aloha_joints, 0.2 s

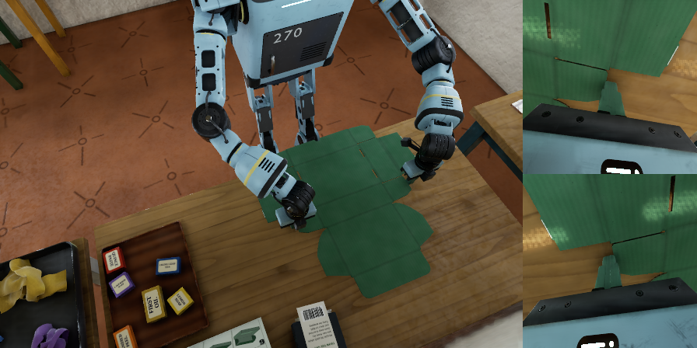R joints 77 24 -81 60 71 -76 36, 565 -214 12, 0 -1 -100, 0 100 -1, 0. L joints 71 24 -68 61 61 -82 33, 563 222 12, 0 1 -100, -1 100 1, 0. Torso joints 495. Base. Camera 869 -406 999, -46 14 -88, 35 94 -3
[1.236, 0.421, -1.189, 1.059, 1.059, -1.433, 0.583, 0.00, 1.348, 0.427, -1.421, 1.040, 1.231, -1.335, 0.628, 0.00, 0.495, 0.000, 0.000, 0.000]

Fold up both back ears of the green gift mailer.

[1.238, 0.418, -1.189, 1.069, 1.060, -1.436, 0.591, 0.00, 1.351, 0.423, -1.419, 1.047, 1.235, -1.336, 0.632, 0.00, 0.494, 0.000, 0.000, 0.000]
